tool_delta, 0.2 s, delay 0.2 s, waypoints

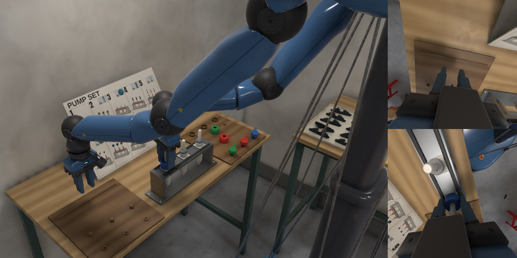R -72 778 976, 1 100 1, 63 0 -78, 38. L -329 822 896, 0 100 0, 66 0 76, 30. Base. Camera 1710, 1 55 83, 100 -2 0

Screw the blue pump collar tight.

R499500499500500500520 L500500500500500500500 B500500500
